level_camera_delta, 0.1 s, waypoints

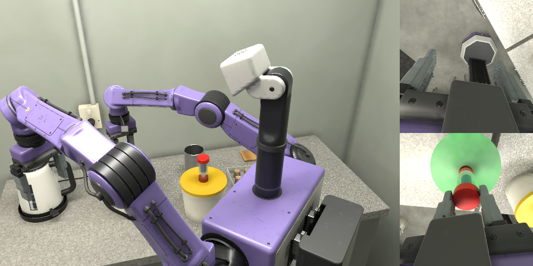R -281 715 1109, 0 100 0, 85 0 53, 42. L -392 560 727, 0 100 0, 55 0 83, 94. Base. Camera 977, -1 50 86, 100 2 0

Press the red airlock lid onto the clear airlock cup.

R500503500500501500490 L500500500 B500500500
